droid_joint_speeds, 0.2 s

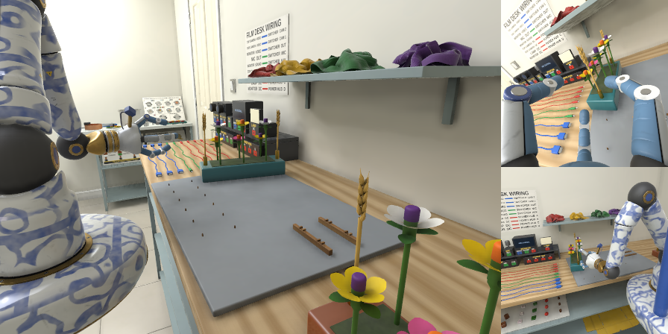R joints -91 29 -9 139 69 -80 136, 339 359 177, 96 26 -3, 13 -55 -82, 70, tips 0 -43 145, 37 21 146, -38 22 146. Torso joints 538. Base. Camera 222 -549 323, 38 88 -28, 92 -40 -3

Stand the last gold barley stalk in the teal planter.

[-0.05, -0.10, 0.05, 0.03, 0.09, -0.02, -0.09, 0.50, 0.000, 0.000, 0.000, 0.000, 0.000, 0.000, 0.000, 0.000, 0.000, 0.000, 0.000, 0.000, 0.00]
